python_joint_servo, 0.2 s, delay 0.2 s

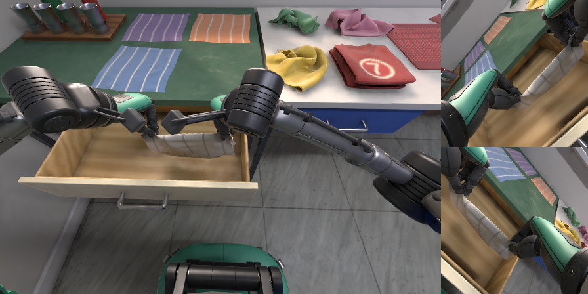R joints 65 26 -62 128 28 -100 59, 450 13 808, 1 0 -100, 96 27 1, 0, tips 14 38 125, 18 50 125, 4 49 126, -13 47 122, -28 49 110. L joints 32 63 -20 141 47 -79 41, 452 189 806, 1 0 -100, -97 25 -1, 0, tips 15 -41 125, 23 -51 126, 4 -51 125, -13 -47 122, -27 -49 109. Torso joints 134. Base. Camera 201 4 1151, 52 3 -85, 4 -100 -1
right.servo_j([1.138, 0.462, -1.075, 2.241, 0.490, -1.747, 1.032])
right.gripper.move(0.000)
right.move_thumb(0.014, 0.038, 0.125)
right.move_index(0.018, 0.050, 0.125)
right.move_middle(0.004, 0.049, 0.126)
right.move_ring(-0.013, 0.047, 0.122)
right.move_little(-0.028, 0.049, 0.110)
left.servo_j([0.556, 1.107, -0.355, 2.465, 0.814, -1.384, 0.710])
left.gripper.move(0.000)
left.move_thumb(0.015, -0.041, 0.125)
left.move_index(0.023, -0.051, 0.126)
left.move_middle(0.004, -0.051, 0.125)
left.move_ring(-0.013, -0.047, 0.122)
left.move_little(-0.027, -0.049, 0.109)
torso.move(0.134)
base.move(0.000, 0.000, 0.000)

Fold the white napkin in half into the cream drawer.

right.servo_j([1.137, 0.462, -1.073, 2.241, 0.491, -1.746, 1.031])
right.move_thumb(0.018, 0.064, 0.114)
right.move_index(0.019, 0.036, 0.120)
right.move_middle(0.005, 0.041, 0.122)
left.gripper.move(0.001)
left.move_thumb(0.018, -0.067, 0.114)
left.move_index(0.020, -0.037, 0.120)
left.move_middle(0.005, -0.044, 0.122)
left.move_little(-0.027, -0.050, 0.109)
base.move(-0.001, 0.000, 0.000)
